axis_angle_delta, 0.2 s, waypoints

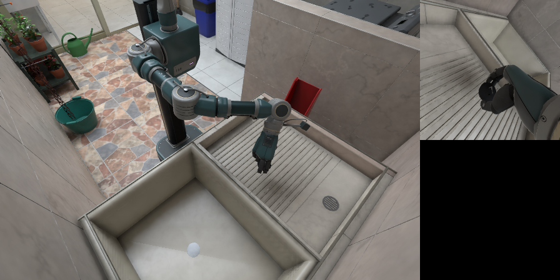R 690 -50 270, 2 0 -100, 41 -91 1, 47, tips 15 16 124, 24 77 125, 6 78 125, -10 42 56, -22 42 51. Camera 876 -489 984, -46 40 -79, 66 75 -2

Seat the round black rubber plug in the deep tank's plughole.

position: -0.1 -0.8 2.3; gripper: 3.2; thumb: 0.1 2.3 -0.4; index: -0.1 -1.0 -0.2; middle: 0.0 -1.2 -0.3; ring: 0.0 0.0 0.0; little: 0.1 0.0 0.1
